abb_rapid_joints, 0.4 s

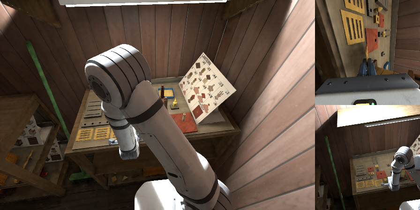R joints -48 35 144 -133 53 89, 443 236 68, 81 3 -59, 59 2 81, 3. Torso joints 530. Head -6 46. Camera 3 142 722, 69 -7 -72, -10 -100 0
MoveAbsJ [-48.5,34.5,143.8,-132.8,52.9,88.7], vmax, fine, tool0;
g_MoveTo 3.2;
Set_torso [529.9];
Set_head [-5.5,46.4];

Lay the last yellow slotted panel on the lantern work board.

MoveAbsJ [-48.5,35.6,143.6,-133.3,53.4,89.4], vmax, fine, tool0;
g_MoveTo 4.4;
Set_head [-5.5,46.3];
